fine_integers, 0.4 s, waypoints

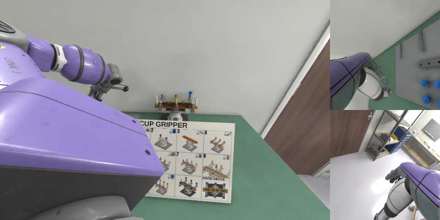R 380 -438 476, 0 0 -100, 98 -18 0, 96, tips 15 -12 123, 21 106 124, 4 106 125, -13 107 122. L 25 699 236, -58 -8 -81, 18 -98 -3, 1, tips 15 -35 124, 16 -59 126, 7 -43 74, -10 -41 66. Base. Head 63 32. Camera 126 80 517, 39 76 -52, 89 -45 0
38005,-43797,47557,24085,20161,-24,9600,1500,-1198,12309,2110,10566,12424,397,10619,12530,-1252,10669,12162,2483,69868,23612,29469,2848,-9604,133,1501,-3471,12428,1580,-5862,12568,653,-4346,7412,-977,-4056,6603,0,0,0,11008,5503

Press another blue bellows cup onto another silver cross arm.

38028,-43795,47544,24087,20162,-27,9600,1493,-1193,12310,2112,10562,12425,393,10616,12531,-1256,10666,12164,3064,69982,7408,29504,2605,-9638,2645,1503,-1803,12431,1535,-7562,12564,652,-4347,7344,-975,-4056,6613,6,-4,0,10988,5503
